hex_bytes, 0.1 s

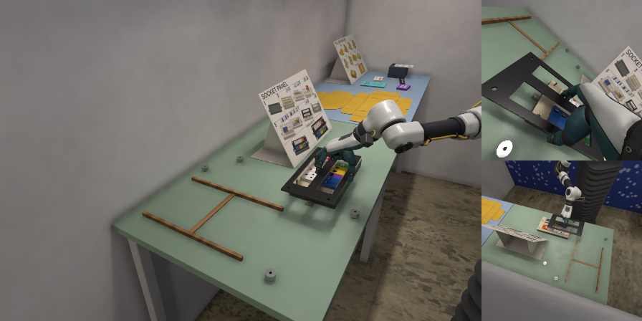R 263 500 804, 0 100 3, -84 -2 54, 82, tips 15 1 124, 23 98 126, 6 98 125, -10 43 56, -22 42 51. Base. Camera 599, -2 48 87, 100 4 0

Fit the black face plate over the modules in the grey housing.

7AE80D8108008008004E6800800800800800800800800800800800800800800800800800800
